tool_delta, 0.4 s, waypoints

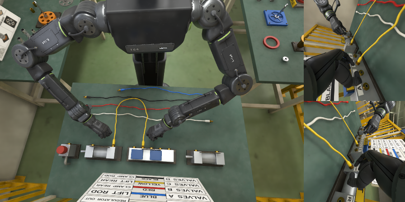R -267 856 115, -5 87 -49, 98 -6 -21, 11, tips 15 23 90, 14 56 92, 5 37 61, -9 34 54, -18 33 49. L 9 849 100, -1 86 -51, 100 5 6, 11, tips 15 -23 91, 14 -56 92, 5 -37 62, -9 -35 54, -18 -34 48. Base. Camera 950, -1 94 34, 100 1 0

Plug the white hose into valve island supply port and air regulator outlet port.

R519426459518512551501t500500500i500500500m500500500r500500501l500500500 L515609464481511447501t499500500i500500500m500500500r500501501l500500500
